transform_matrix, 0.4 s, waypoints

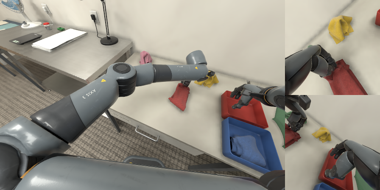R 431 -407 935, 8 -3 -100, 92 -37 8, 47, tips 17 15 123, 26 78 124, 6 78 124, -15 79 121. L 598 -235 853, -19 7 -98, -91 37 20, 0, tips 15 -49 119, 24 -53 124, 6 -55 124, -13 -50 121. Base. Head 6 52. Camera 125 8 1315, 61 6 -79, 10 -99 0
right matrix: 0.374 0.924 0.078 0.431 0.927 -0.373 -0.028 -0.407 0.004 0.083 -0.997 0.935; gripper: 0.047; thumb: 0.017 0.015 0.123; index: 0.026 0.078 0.124; middle: 0.006 0.078 0.124; ring: -0.015 0.079 0.121
left matrix: -0.374 -0.908 -0.186 0.598 -0.927 0.368 0.071 -0.235 0.004 0.199 -0.980 0.853; gripper: 0.000; thumb: 0.015 -0.049 0.119; index: 0.024 -0.053 0.124; middle: 0.006 -0.055 0.124; ring: -0.013 -0.050 0.121
base: 0.000 0.000 0.000
head: 0.104 0.908

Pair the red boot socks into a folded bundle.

right matrix: 0.375 0.924 0.078 0.431 0.927 -0.374 -0.028 -0.407 0.003 0.082 -0.997 0.934; ring: -0.015 0.078 0.121
left matrix: -0.374 -0.919 -0.123 0.620 -0.927 0.370 0.058 -0.242 -0.008 0.136 -0.991 0.847; gripper: 0.013; thumb: 0.017 -0.033 0.124; index: 0.024 -0.060 0.125; middle: 0.006 -0.060 0.125; ring: -0.013 -0.061 0.121
head: 0.102 0.907
